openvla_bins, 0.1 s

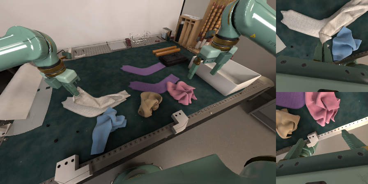R 289 -82 415, 0 65 76, 97 -17 15, 110. L -285 3 415, 1 64 77, 96 20 -18, 3. Base. Camera 1290, 0 -65 -76

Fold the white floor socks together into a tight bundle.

128 128 128 128 128 128 255 121 132 133 127 128 128 0 128 128 128
